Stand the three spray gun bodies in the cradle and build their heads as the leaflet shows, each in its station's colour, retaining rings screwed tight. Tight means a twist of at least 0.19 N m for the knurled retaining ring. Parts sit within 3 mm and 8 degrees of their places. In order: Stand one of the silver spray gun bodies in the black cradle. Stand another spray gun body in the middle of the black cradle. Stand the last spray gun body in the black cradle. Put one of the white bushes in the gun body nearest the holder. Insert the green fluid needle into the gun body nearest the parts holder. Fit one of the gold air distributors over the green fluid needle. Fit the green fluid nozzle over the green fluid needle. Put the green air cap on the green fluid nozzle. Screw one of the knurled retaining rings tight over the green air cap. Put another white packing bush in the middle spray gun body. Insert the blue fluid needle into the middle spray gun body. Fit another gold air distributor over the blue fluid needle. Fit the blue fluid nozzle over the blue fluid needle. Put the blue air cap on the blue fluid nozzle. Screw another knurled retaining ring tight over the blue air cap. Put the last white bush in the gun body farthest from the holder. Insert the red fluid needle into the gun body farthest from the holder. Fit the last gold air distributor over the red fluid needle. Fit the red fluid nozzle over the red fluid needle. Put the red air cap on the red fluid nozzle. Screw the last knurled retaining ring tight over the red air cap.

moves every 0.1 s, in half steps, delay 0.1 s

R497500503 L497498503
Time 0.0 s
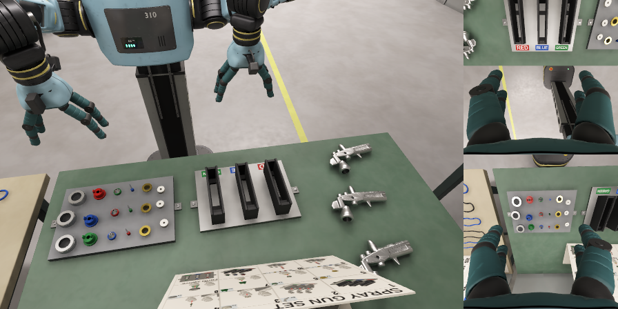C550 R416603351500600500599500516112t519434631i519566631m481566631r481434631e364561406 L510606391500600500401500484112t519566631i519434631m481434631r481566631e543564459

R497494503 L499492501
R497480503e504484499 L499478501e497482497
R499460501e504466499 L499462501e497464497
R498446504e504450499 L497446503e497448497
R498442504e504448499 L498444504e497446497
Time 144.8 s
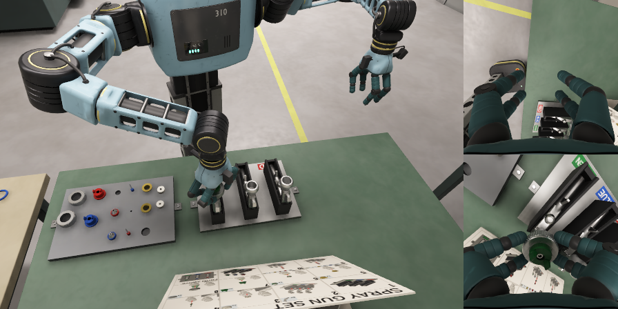C550 R492650342500600500564500577035t519475610i519525610m481525609r481475610e419575356 L603626416502600492531491405049t519533631i519467631m481467631r481533631e598578497

R496500501500458500500t500499501i500502502m500502502
R497500500500418500500
R499498501499388499500
R499498501499376499500
R497498503499374499500
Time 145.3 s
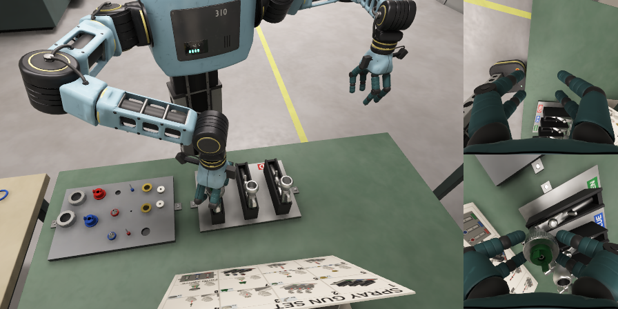C550 R492650342500600500521500598039t519473612i519528612m481527612r481472612e419575356 L603626416502600492531491405049t519533631i519467631m481467631r481533631e598578497

R496500501500372500500
R496500501500374500500
R499500501500374500500e500500500
R499498501500374500500
R499498501500372500500
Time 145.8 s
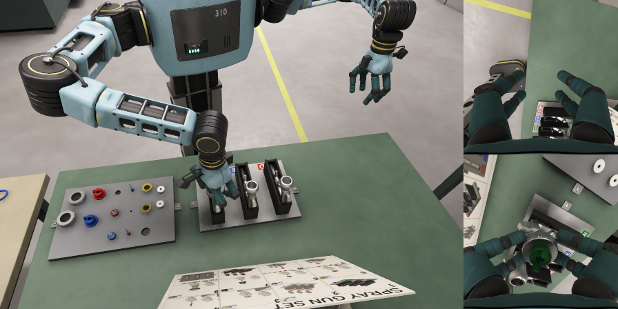C550 R492650342500600500432500573039t519473612i519528612m481527612r481472612e418577356 L603626416502600492531491405049t519533631i519467631m481467631r481533631e598578497

R499498501500372500500
R499500501499374499500
R497500500499374499500
R496500501500374500500
R496498501500374500500e503496500
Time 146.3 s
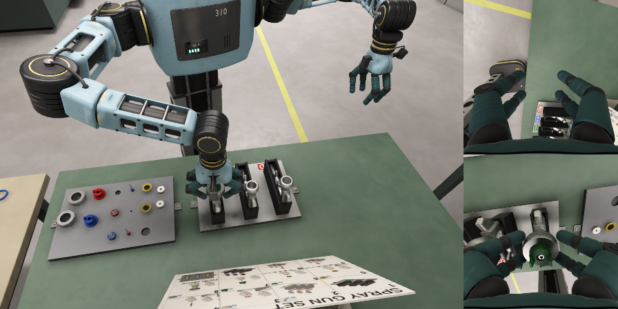C550 R492650342500600500401500486039t519473612i519528612m481527612r481472612e418577356 L603626416502600492531491405049t519533631i519467631m481467631r481533631e598577497

R497498503500374500500
R499498501501374499500
R499500501500374500500
R497500500500374500500
R496500501500374500500
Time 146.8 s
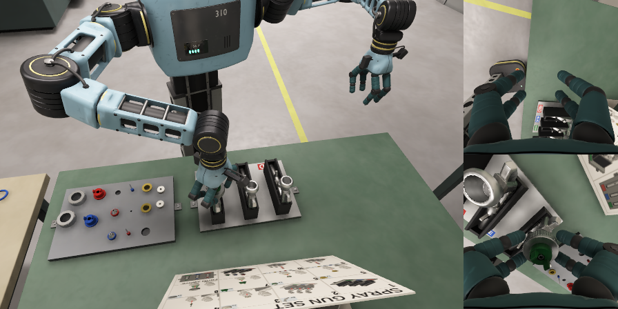C550 R492650342499600500454500411039t519473612i519528612m481527612r481472612e418578356 L603626416502600492531491405049t519533631i519467631m481467631r481533631e598578497

R496498501501372499500
R499498501501372499500e500500500
R499500501500374500500
R499500501500382500500
R496500501500416500500
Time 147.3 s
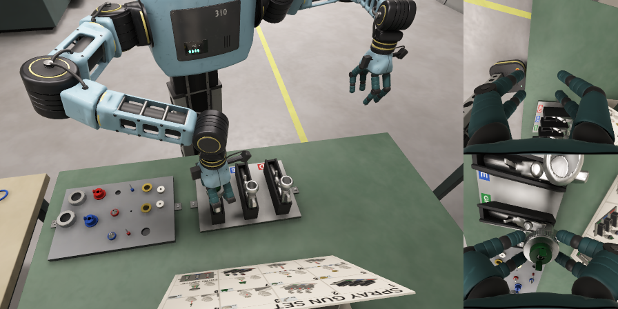C550 R492650342500600500546500411039t519473612i519528612m481527612r481472612e418578356 L603626416502600492531491405049t519533631i519467631m481467631r481533631e598578497

hold
hold
R499498501500498500500
hold
hold
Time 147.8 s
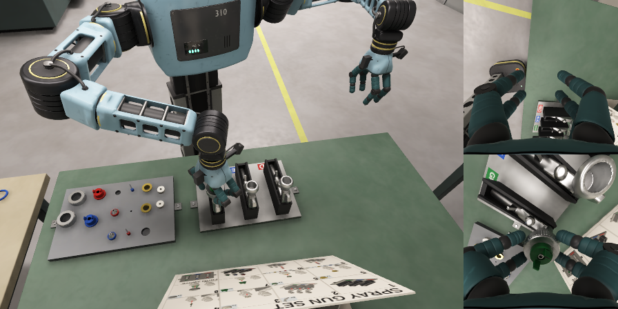C550 R492650342499600500569500428039t519473612i519528612m481527612r481472612e418579356 L603626416502600492531491405049t519533631i519467631m481467631r481533631e598578497

Rt500503497i500497497m500497497r500503497
R497500500499502499500t500501500i500499500m500499500r500501500
Rt500503499i500495498m500495498r500505498
R497500503500502500500t500503499i500497498r500503498
Rt500502498m500497498
R497498503500508500500t500498500i500502500m500502500r500502499
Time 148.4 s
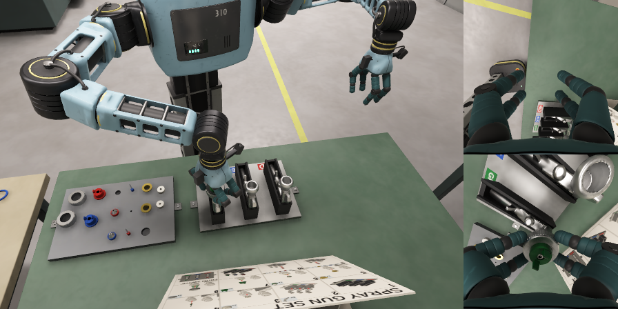C550 R492650342500600500569500427033t519476610i519525610m481524610r481476610e418579356 L603626416502600492531491405049t519533631i519467631m481467631r481533631e598578497

R499498501500544500500t500501499i500498499m500494498r500505499
R497498500500584500500t500504498i500494497m500490496r500509497
R497500503500614500500t500507496i500489494m500487493r500511494e503494500
R497500503499626499500
R499498501499628499500m500491495r500509495
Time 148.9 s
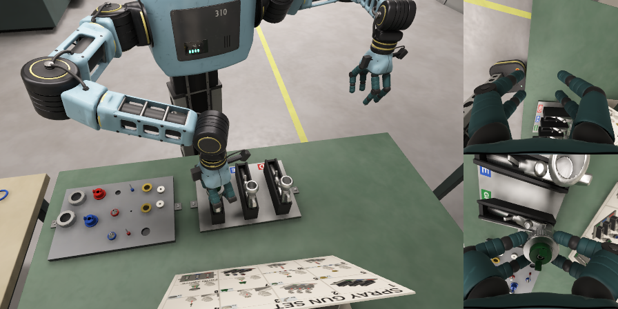C550 R492650342499600500535500406030t519477609i519523609m481521609r481480609e418578356 L603626416502600492531491405049t519533631i519467631m481467631r481533631e598578497

R499498501500628500500i500492496
R497498500500628500500
R497498500500630500500
R497498500500630500500e500496500
R497498500500628500500
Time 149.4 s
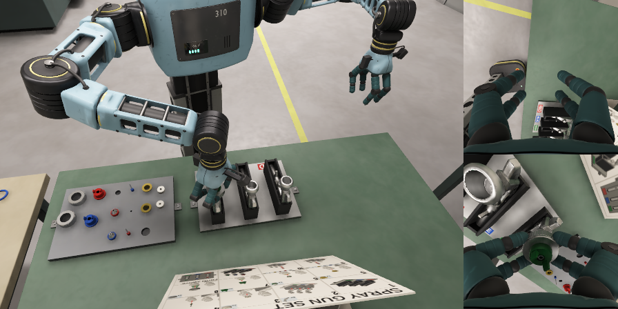C550 R492650342500600500442500418029t519477608i519522609m481520608r481480608e418578356 L603626416502600492531491405049t519533631i519467631m481467631r481533631e598578497

R497498500500628500500
R497498500500628500500
R496498501500628500500e503494500
R496498501499628501500
R496498501499628501500
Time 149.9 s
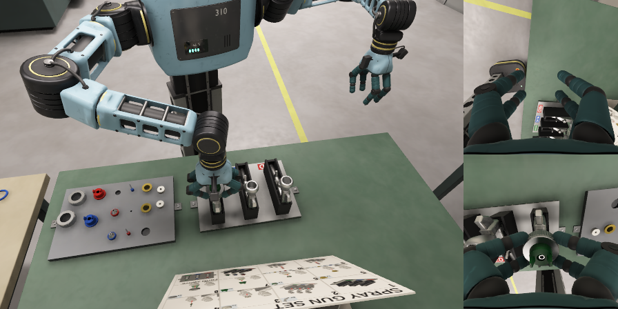C550 R492650342500600501400500502029t519478608i519522609m481520609r481480608e418578356 L603626416502600492531491405049t519533631i519467631m481467631r481533631e598577497

R499498501500630500500
R499498501500630500500
R497498500500628500500
R496498501500628500500e503494500
R496498501500628500500
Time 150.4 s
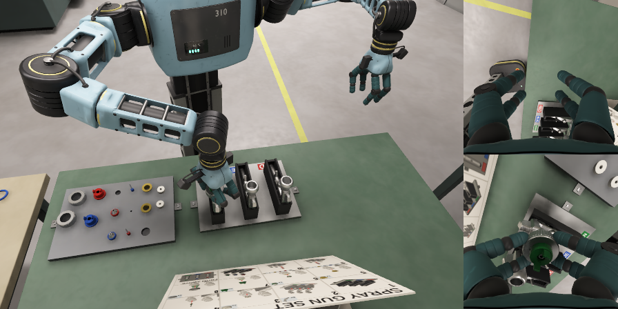C550 R492650342500600500445500584029t519478608i519523609m481520609r481480608e418577356 L603626416502600492531491405049t519533631i519467631m481467631r481533631e598578497

R497498503500628500500
R497498503501628501500
R497498503500628500500e503494500
R497498503500622500500
R497498503500586500500
